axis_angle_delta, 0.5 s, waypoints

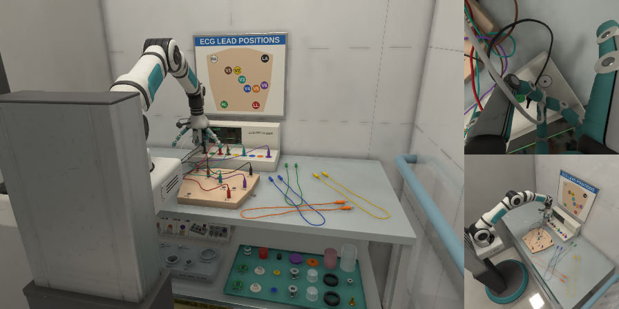R 754 52 89, 0 0 -100, 100 -1 0, 14, tips 0 -10 129, 110 -36 130, 6 12 131, -12 17 141, -111 -36 129. Base. Camera -583 -430 570, 91 22 -35, 23 -97 -3

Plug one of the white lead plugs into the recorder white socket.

position: -0.4 0.9 -0.8; gripper: 0.0; thumb: 0.0 0.5 -0.4; index: 0.1 0.0 -0.1; middle: -0.3 -0.9 -0.6; ring: 0.0 0.0 0.0; little: -0.1 0.0 -0.1
base: 0.0 0.0 0.0
